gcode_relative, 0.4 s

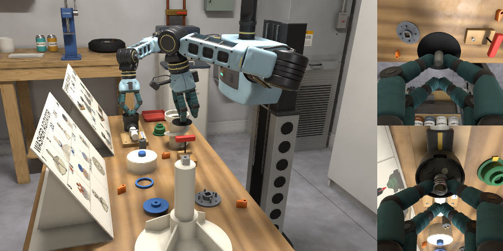R 495 -102 105, 0 21 -98, -100 -1 0, 14, tips 18 -14 130, 19 16 130, -19 6 130, -19 -5 131. L 372 319 230, -21 0 -98, 0 -100 0, 7, tips 19 10 130, 19 -14 131, -19 -7 130, -19 4 130. Base. Camera 636 1230 568, -26 -89 -37, -96 27 2

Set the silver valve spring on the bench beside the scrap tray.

T1 G91 G1 X-0.4 Y-0.7 Z3.5 A0.0 B0.0 C0.0 S0.0
T2 G91 G1 X0.0 Y0.0 Z0.0 A0.0 B0.0 C0.0 S0.0
